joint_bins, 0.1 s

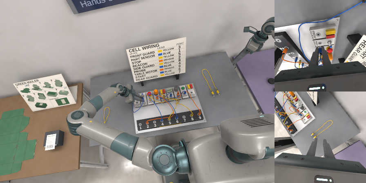R joints 81 58 -68 97 -79 94 -5, 602 -339 278, 0 30 -95, 71 -68 -21, 26. L joints 96 63 -124 102 -58 45 107, 539 314 88, 0 -53 -85, 100 0 0, 14. Torso joints 777. Base. Camera 29 250 1163, 47 7 -88, -13 -98 -15

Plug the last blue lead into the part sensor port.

128 128 128 128 128 128 128 53 128 128 128 128 128 128 128 0 128 128 128 128
